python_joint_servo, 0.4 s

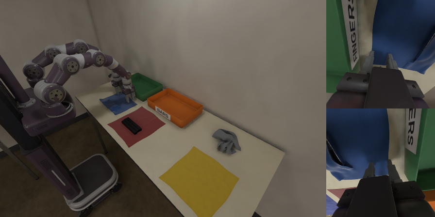R joints -12 53 32 56 0 40 -78, 538 -86 32, 0 0 -100, 100 0 0, 38. L joints -13 62 12 69 0 37 -77, 542 81 32, 0 0 -100, -100 0 0, 38. Torso joints 804. Base. Camera 28 -1043 760, 53 58 -62, 72 -69 -3
right.servo_j([-0.211, 0.921, 0.558, 0.972, 0.005, 0.691, -1.360])
right.gripper.move(0.038)
left.servo_j([-0.221, 1.079, 0.215, 1.205, -0.003, 0.644, -1.347])
left.gripper.move(0.038)
torso.move(0.804)
base.move(0.000, 0.000, 0.000)

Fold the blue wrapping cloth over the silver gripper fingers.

right.servo_j([-0.210, 0.966, 0.557, 0.947, 0.005, 0.670, -1.361])
left.servo_j([-0.220, 1.124, 0.216, 1.172, -0.003, 0.628, -1.349])
